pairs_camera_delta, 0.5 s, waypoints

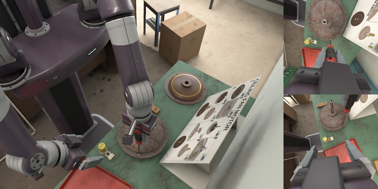R -173 177 691, 39 15 91, 73 54 -41, 94. L -6 131 716, 0 60 80, 86 40 -31, 33. Base. Camera 865, 0 -60 -80

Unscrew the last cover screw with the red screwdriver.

R: position x=+0 y=+0 z=+0 | L: position x=+19 y=-25 z=-8 rotation rx=+0.1 ry=+21.5 rz=+28.5 grip=-10 | base forward=+0 left=+0 turn_left=+0.0
